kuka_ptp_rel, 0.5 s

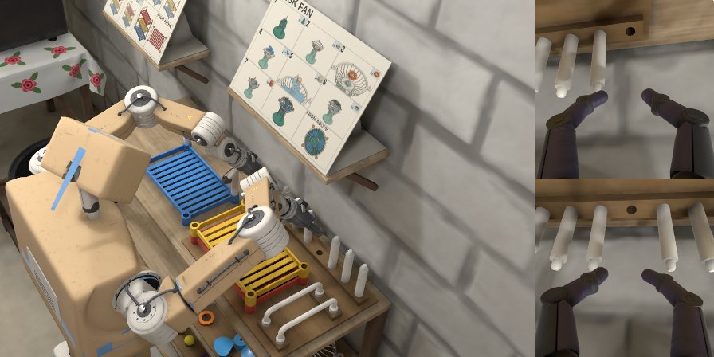R joints 119 7 -116 82 -63 -13 80, 603 -144 174, 67 -6 -74, 9 100 0, 40, tips 0 -28 146, 0 28 147. L joints 110 8 -101 78 -66 -20 63, 605 92 174, 67 -6 -74, 10 100 0, 40, tips 0 28 146, 0 -28 146. Torso joints 407. Base. Camera -290 -1076 1528, 45 58 -68, 82 -58 4

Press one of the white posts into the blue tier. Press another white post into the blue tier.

R: PTP_REL {A1 0.00, A2 -0.26, A3 0.01, A4 -0.21, A5 -0.10, A6 0.07, A7 0.04}
L: PTP_REL {A1 -0.04, A2 0.28, A3 0.04, A4 0.41, A5 0.01, A6 -0.13, A7 0.13}
L: GRIP(40.0)
SET_base({forward 0.0, left -46.2, turn_left -0.01})
